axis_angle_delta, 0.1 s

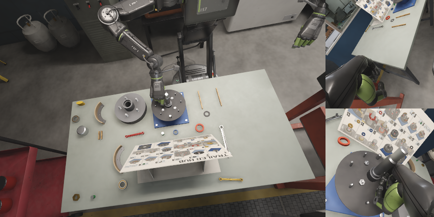R 468 -334 929, 1 4 -100, 99 -17 1, 2, tips 18 34 106, 18 58 108, 6 45 63, -10 43 56, -22 41 51. L 322 397 1016, 0 1 -100, -76 64 0, 8, tips 18 -31 106, 18 -63 108, 7 -43 74, -10 -40 66, -22 -39 60. Base. Camera 893 -296 1761, -41 -5 -91, 13 99 -11

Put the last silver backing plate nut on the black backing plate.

right position: 0.0 0.0 -0.2; gripper: 0.0; thumb: 0.1 0.6 -0.3; index: 0.1 -0.6 -0.3; middle: 0.0 0.0 0.0; ring: 0.0 0.0 0.0; little: 0.0 0.0 0.0
left gripper: 0.7; thumb: 0.0 0.0 0.0; index: 0.0 0.1 0.0; middle: 0.0 0.0 0.0; ring: 0.0 0.0 0.0; little: 0.1 0.0 -0.1
base: 0.0 0.0 0.0
